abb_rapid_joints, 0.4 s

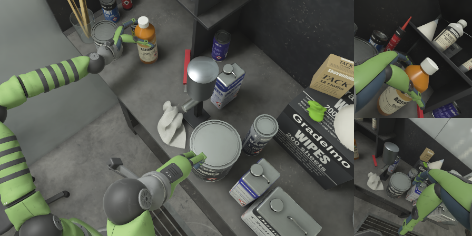R joints -51 14 8 83 -44 81 59, 438 55 423, 0 0 -100, 100 0 0, 118, tips 15 -28 141, 23 110 144, 6 110 144. L joints -101 -47 -110 94 21 -20 -3, 762 608 156, 87 -38 -31, -40 -92 0, 86, tips 15 12 144, 23 -88 144, 6 -89 144. Torso joints 500. Camera 344 -68 1182, 25 29 -92, 77 -64 0
T_ROB_R: MoveAbsJ [-51.1,13.6,8.4,83.2,-43.7,81.1,58.7], vmax, fine, tool0;
T_ROB_R: g_MoveTo 118.1;
T_ROB_R: Set_thumb [15.1,-27.7,140.8];
T_ROB_R: Set_index [23.2,110.2,143.8];
T_ROB_R: Set_middle [6.2,110.4,143.8];
T_ROB_L: MoveAbsJ [-100.9,-47.1,-109.7,93.6,20.6,-19.9,-3.5], vmax, fine, tool0;
T_ROB_L: g_MoveTo 86.1;
T_ROB_L: Set_thumb [14.9,12.5,143.8];
T_ROB_L: Set_index [22.8,-87.9,144.3];
T_ROB_L: Set_middle [5.6,-89.3,144.4];
Set_torso [500.4];

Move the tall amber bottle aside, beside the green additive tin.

T_ROB_L: MoveAbsJ [-100.9,-47.2,-109.8,93.4,20.5,-19.7,-3.5], vmax, fine, tool0;
T_ROB_L: g_MoveTo 83.6;
T_ROB_L: Set_thumb [16.3,8.3,144.4];
T_ROB_L: Set_index [22.8,-88.9,144.3];
T_ROB_L: Set_middle [5.5,-90.4,144.4];
